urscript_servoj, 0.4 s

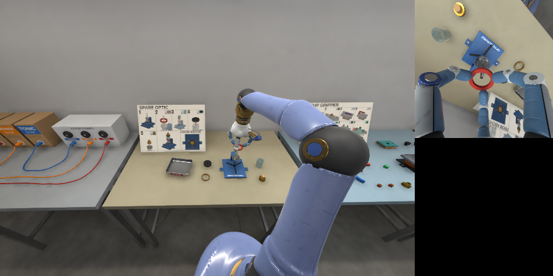R joints 40 25 54 86 -21 77 -82, 527 -12 1031, 3 0 -100, -11 99 0, 38, tips 0 -32 134, 22 12 133, -22 12 133. Torso joints 456. Base. Camera 26 149 1492, 78 -2 -63, -3 -100 0
servoj([0.7036, 0.4403, 0.9358, 1.5035, -0.3601, 1.3504, -1.4254])
rq_move(186)
set_thumb([0.000, -0.032, 0.134])
set_index([0.022, 0.012, 0.133])
set_middle([-0.022, 0.012, 0.133])
set_torso([0.456])
set_base([0.000, 0.000, 0.0000])

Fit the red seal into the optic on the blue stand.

servoj([0.6745, 0.5066, 0.8914, 1.6013, -0.4151, 1.2287, -1.3928])
rq_move(212)
set_thumb([0.000, -0.027, 0.132])
set_index([0.015, 0.009, 0.130])
set_middle([-0.015, 0.009, 0.130])
set_base([0.000, 0.000, 0.0001])
